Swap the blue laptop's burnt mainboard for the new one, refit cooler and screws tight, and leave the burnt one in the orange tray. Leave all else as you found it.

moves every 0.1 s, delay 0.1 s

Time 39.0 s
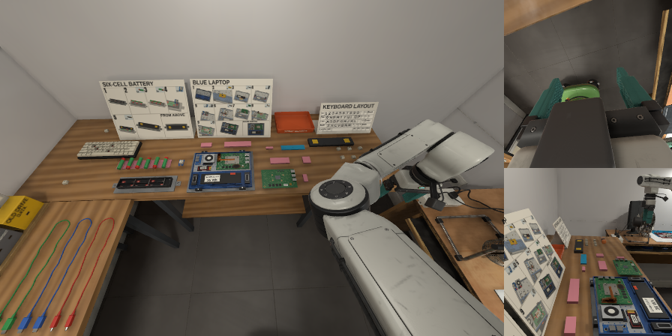C555 R618633311500600500600500493094e541576279 E504555

hold
B501500500
B503500500
B506501501
B508502502
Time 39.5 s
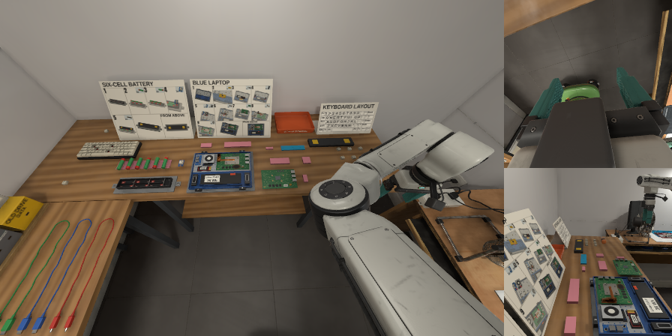C555 R618633311500600500600500493094e541576279 E504555

B511502502
B514502502
B517503502
B520504503
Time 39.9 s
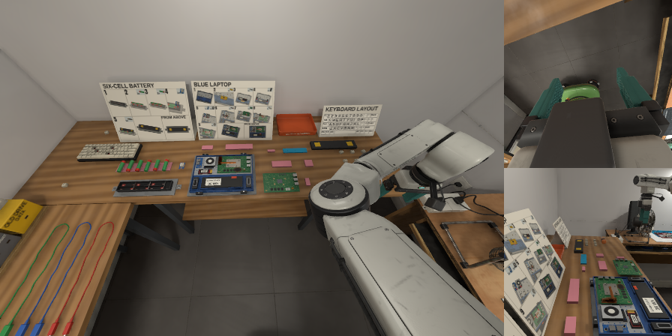C555 R618633311500600500600500493094e541576279 E504555

B522504503
R500500500 B524504503
B527504504
B529505504
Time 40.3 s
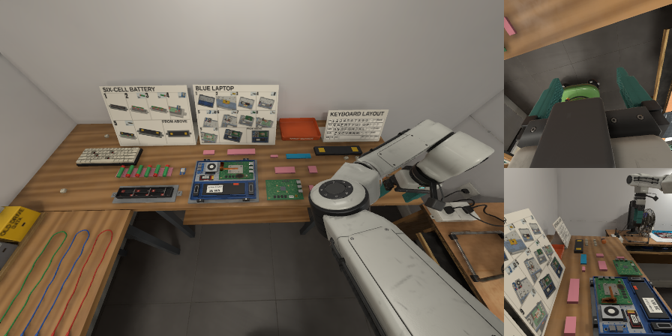C555 R618633311500600500600500493094e541576279 E504555

B531506504
B533506505
B534506505
B535506505
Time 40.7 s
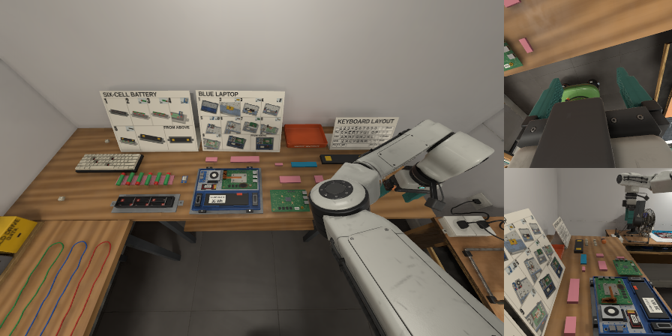C555 R618633311500600500600500493094e541576279 E504555

B536506506
B538507506
B539507505
B539507505
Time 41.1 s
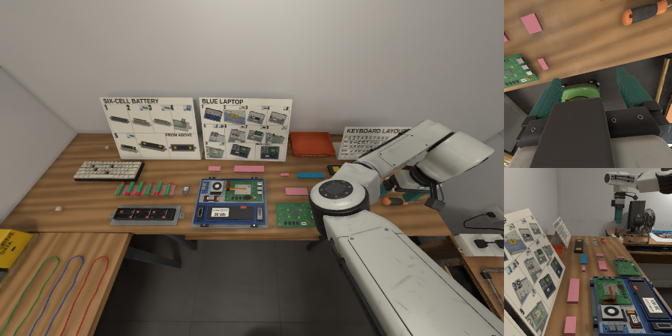C555 R618633311500600500600500493094e541576279 E504555

B539507506
B539507506
B539507506
B538506505
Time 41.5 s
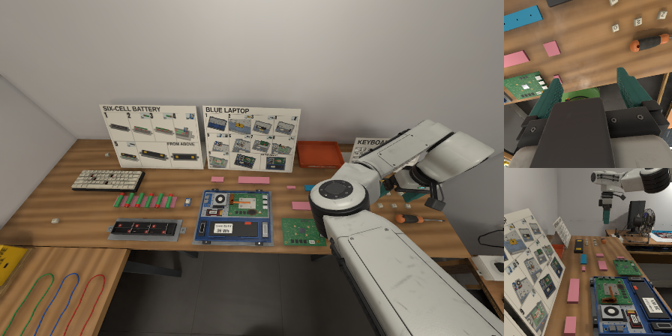C555 R618633311500600500600500493094e541576279 E504555

B538506505
B537507506
B536507506
B535506505
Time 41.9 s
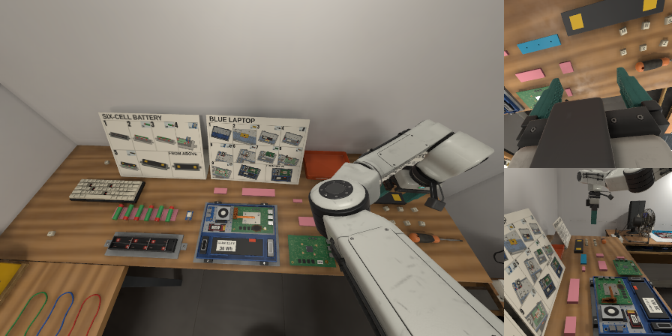C555 R618633311500600500600500493094e541576279 E504555

B534505504
B532506504
B530506505
B529505505
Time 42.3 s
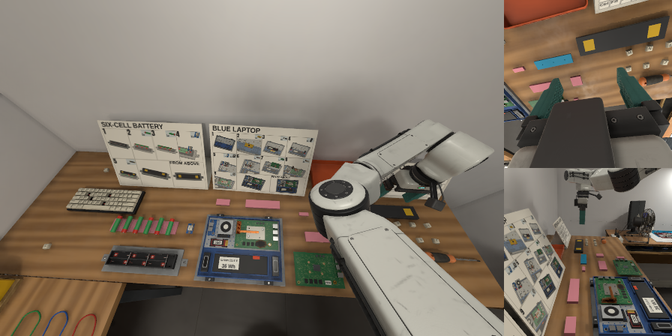C555 R618633311500600500600500493094e541576279 E504555

B527504504
B524504503
B521504503
B519503503
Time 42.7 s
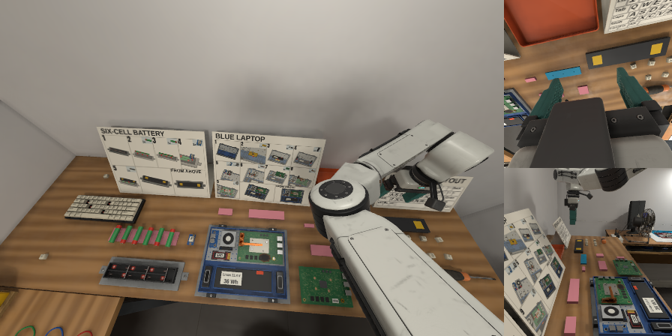C555 R618633311500600500600500493094e541576279 E504555

B516503502
B514502502
B511502502
B508502501
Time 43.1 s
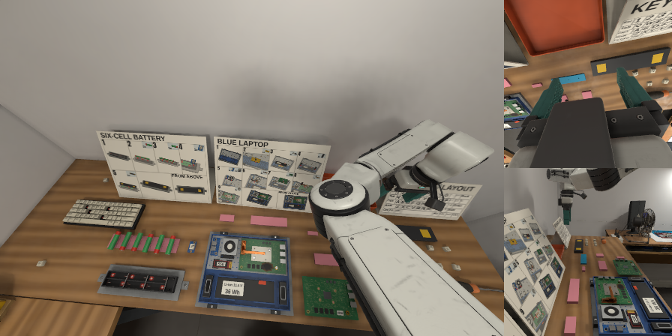C555 R618633311500600500600500493094e541576278 E504555

B505501500
hold
hold
hold
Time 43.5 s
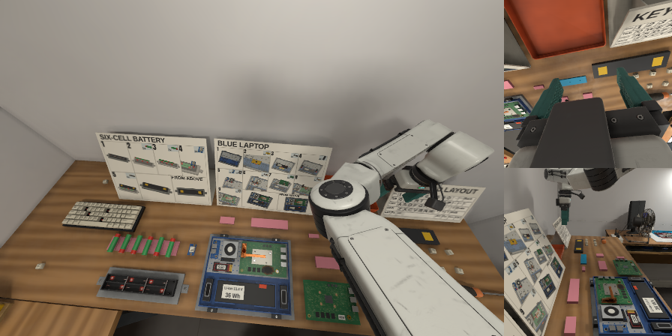C555 R618633311500600500600500493094e541576279 E504555

hold
E499500
E484505
E456514
E422526
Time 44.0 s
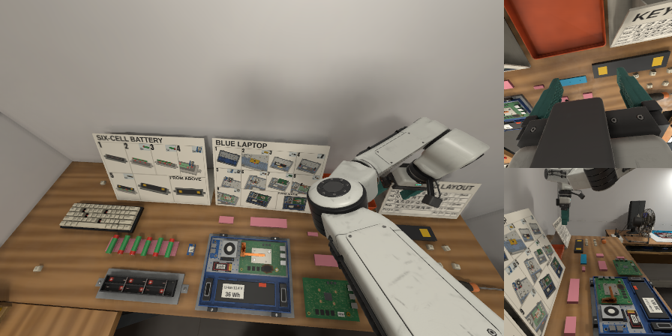C557 R612633318500600500600500499094e538576281 E501556

E395534
E384538
E392535
E418526
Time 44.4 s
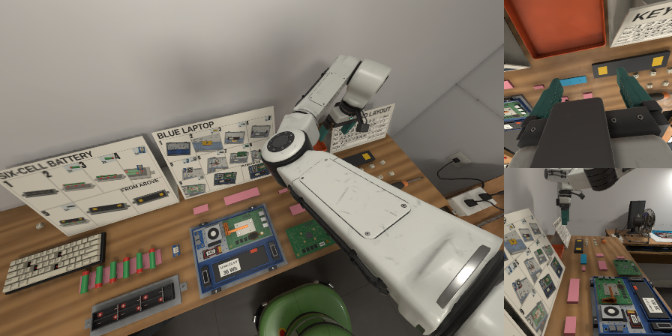C565 R562630361500600500590500543094e512573296 E474565

hold
hold
hold
hold
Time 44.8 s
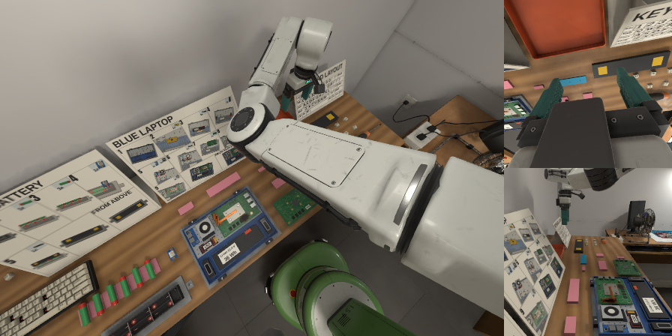C568 R541629371500600500582500557094e502573298 E465568

hold
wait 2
R496499493500500500460
R491498485500500500460
R484497474500500500460
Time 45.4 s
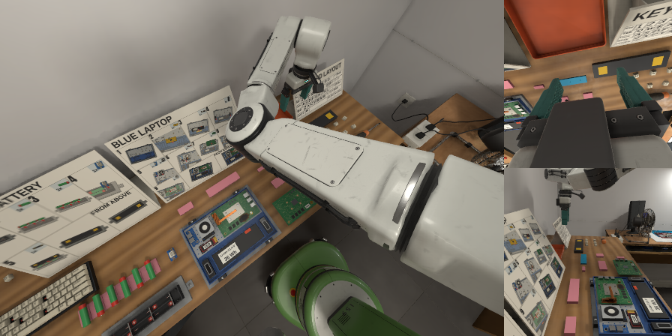C568 R539629369500600500582500558094e500574295 E465568

R479497465
R474496457500500500460e475508459
R472495453500500500460e475507454
R471495451499500500460e477506451
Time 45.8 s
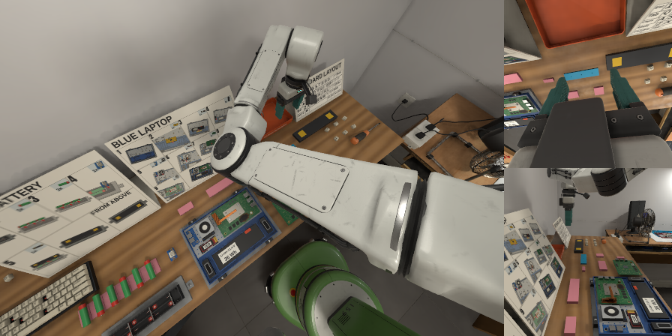C568 R530627354500600501582500557064e490577278 E465568

R471496451499500500460e480505449
R470495451499500500463e477496449
R470495450e475487448
R469495450e480487446
